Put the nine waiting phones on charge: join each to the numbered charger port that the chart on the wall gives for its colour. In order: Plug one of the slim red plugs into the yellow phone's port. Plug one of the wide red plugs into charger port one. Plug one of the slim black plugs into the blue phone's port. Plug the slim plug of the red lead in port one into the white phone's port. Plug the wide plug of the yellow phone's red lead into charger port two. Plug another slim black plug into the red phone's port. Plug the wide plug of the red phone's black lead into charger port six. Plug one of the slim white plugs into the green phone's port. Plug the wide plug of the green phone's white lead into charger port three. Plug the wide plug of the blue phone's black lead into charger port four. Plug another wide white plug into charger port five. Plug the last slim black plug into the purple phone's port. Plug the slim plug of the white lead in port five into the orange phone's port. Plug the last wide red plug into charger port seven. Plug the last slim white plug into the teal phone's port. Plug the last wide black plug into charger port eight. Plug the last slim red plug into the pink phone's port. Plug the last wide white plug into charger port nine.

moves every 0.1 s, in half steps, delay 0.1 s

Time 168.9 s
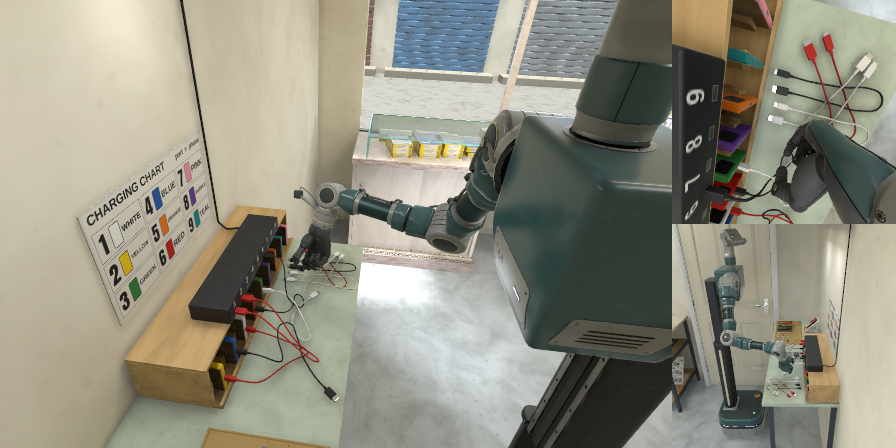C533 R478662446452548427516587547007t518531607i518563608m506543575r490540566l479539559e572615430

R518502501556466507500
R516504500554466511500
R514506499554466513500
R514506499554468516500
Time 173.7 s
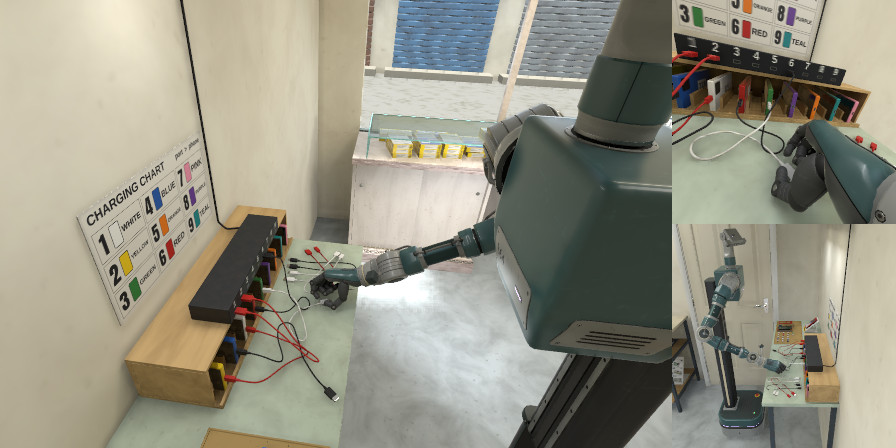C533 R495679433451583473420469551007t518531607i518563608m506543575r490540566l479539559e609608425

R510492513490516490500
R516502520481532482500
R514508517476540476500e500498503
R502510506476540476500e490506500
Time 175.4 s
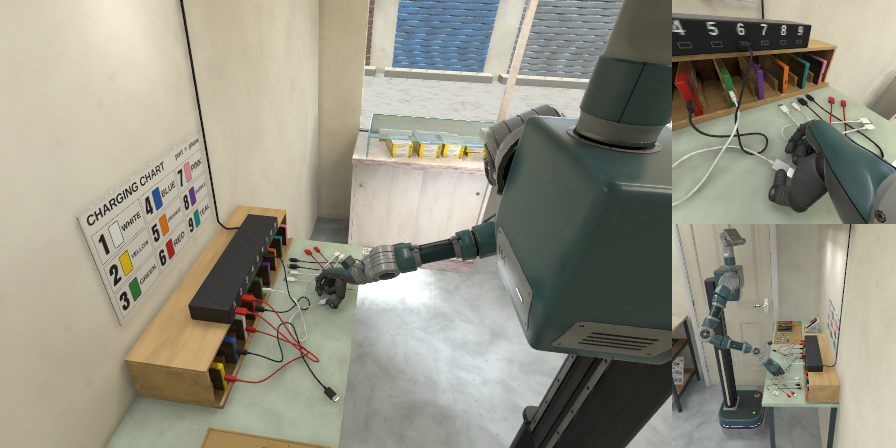C533 R497681436458586472445500584015t518526606i517569608m506543575r490540566l479539559e608610423

R503506488501516502500
R501512492t500500501
R499512496t503502498
R500512500t503502498
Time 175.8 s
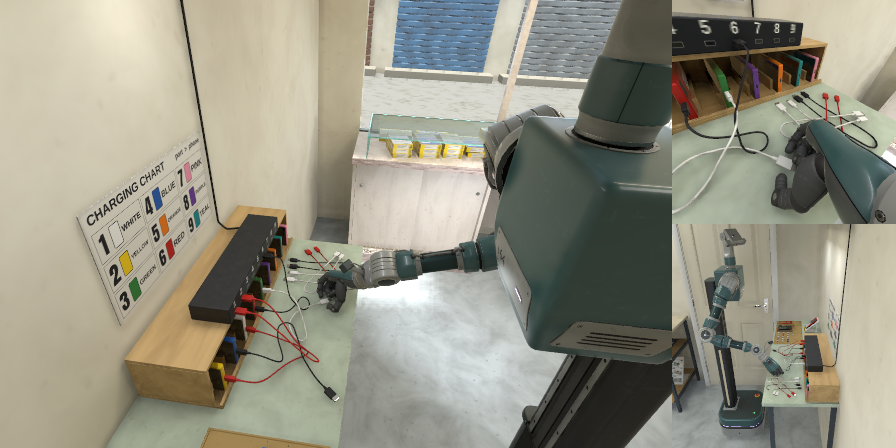C533 R497682434455586475452500588018t515523608i517569608m506543575r490540566l479539559e609615414

R499508498502500499500t502502498
hold
hold
Rt500502500i500498500
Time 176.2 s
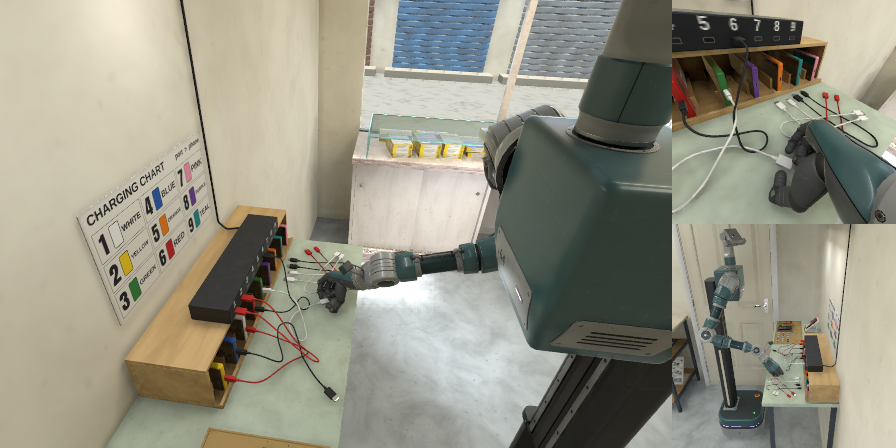C533 R497683434455586476452500588015t518525606i517568607m506543575r490540566l479539559e608615413

Rt500504501i501496501
hold
Rt499503500i500496500
Rt499503500i500495500
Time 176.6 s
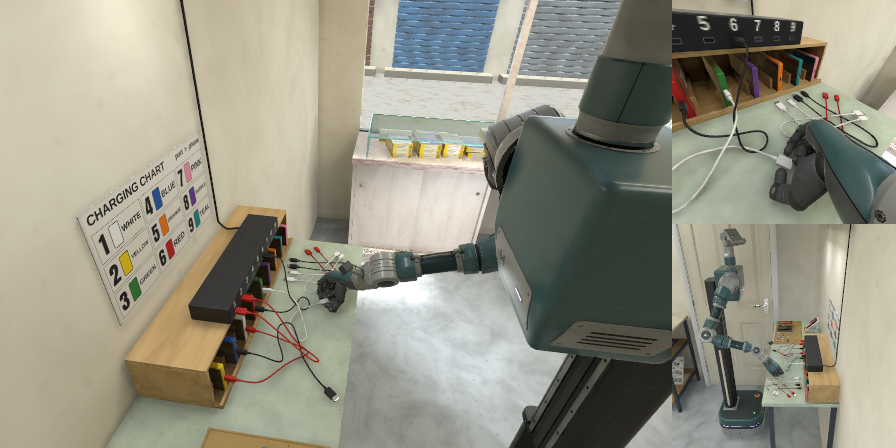C533 R497683434455586476452500588010t518529606i518565608m506543575r490540566l479539559e608615413

R502504499i500495500
Rt500502500i501495500
Rt500503500i501495500
Rt499500500i500499500
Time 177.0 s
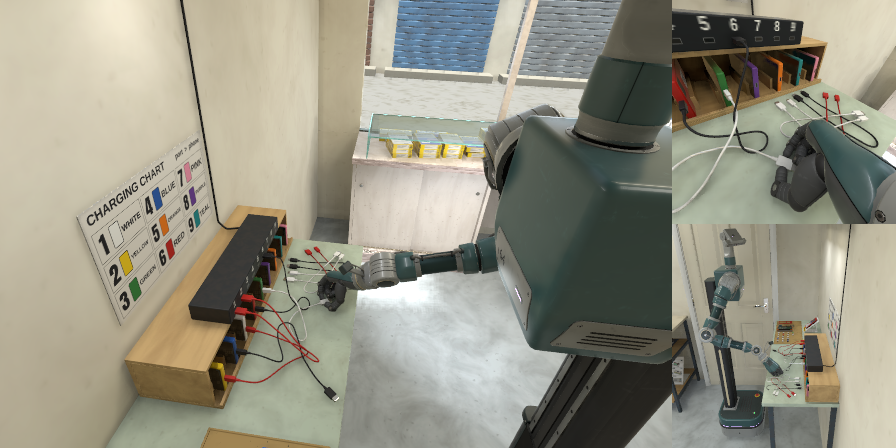C533 R497683434455586476452500588006t518531606i518560608m506543575r490540566l479539559e608615413

R500504497500500500500t499503498i500497498m500500498r500500498l500500499
R503500495500504500500t500506497i501495497m500500497r500500497l501500497
R507496492500512500500i501494497m500500497
R510494487500522500500t500507497i501492496m500500497r500500497l501501497e507520444
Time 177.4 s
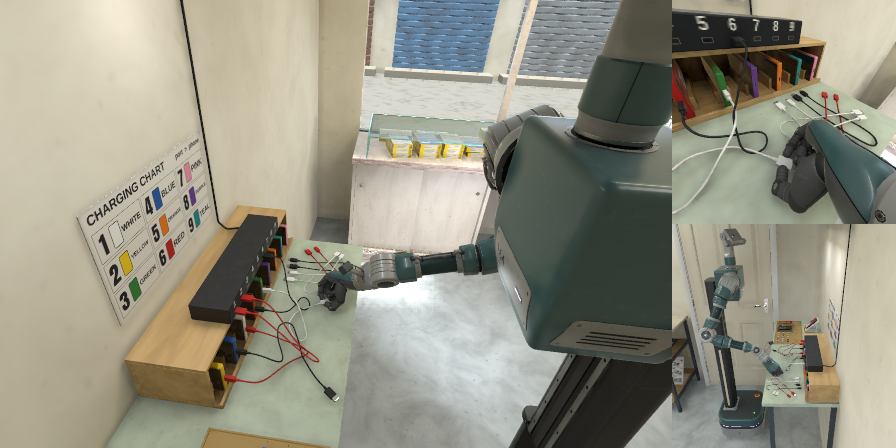C533 R497683434455586477454500589004t518533606i519560608m506543572r490540564l479539557e608616412

R512494483500530500500t500504498i501494497m500500497r500500497e502526422
R512496483500530500500t500503499i501494498m500500497r500500497l500500498e498524420
R510500487502526499500t500502499i501495498m500500497r500500497l500500498e495520433
R510502490503522500500m500500497l500500498e495512455
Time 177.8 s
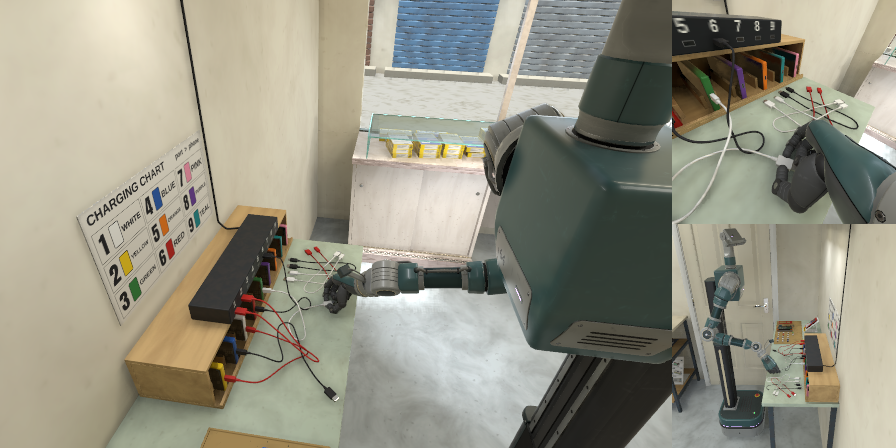C533 R499682432451586486472500596004t518533606i518560608m506543569r490540560l479540554e609620398

R510502490501520502500m500500497r499501498e498506471
R510500487500520500500m500501498l500501499e498504481
R510500487500520500500r500502499e497504487
R508500488500520500500e497504492
